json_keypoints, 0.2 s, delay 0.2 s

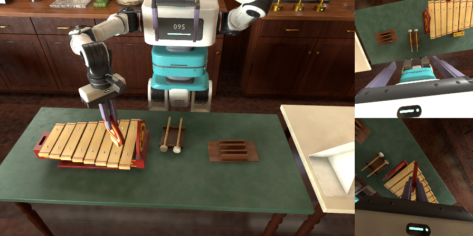R 595 -203 300, 0 -1 -100, 70 -71 1, 12. L 305 -5 481, 0 0 -100, 0 -100 0, 128. Base. Camera 1172 51 871, -74 -4 -68, -6 100 0
{"right": {"points": [594.6, -202.2, 420.0, 583.7, -191.8, 299.9, 605.9, -214.2, 300.1]}, "left": {"points": [305.4, -4.3, 600.7, 305.5, -78.5, 480.8, 305.3, 69.5, 480.5]}, "base": [0.0, 0.0, 0.000]}

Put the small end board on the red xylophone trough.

{"right": {"points": [567.6, -302.7, 401.7, 561.8, -294.2, 281.7, 572.4, -311.1, 281.7]}, "left": {"points": [305.0, -5.0, 600.9, 305.2, -79.1, 481.0, 305.0, 68.9, 480.8]}, "base": [0.0, -0.1, 0.000]}
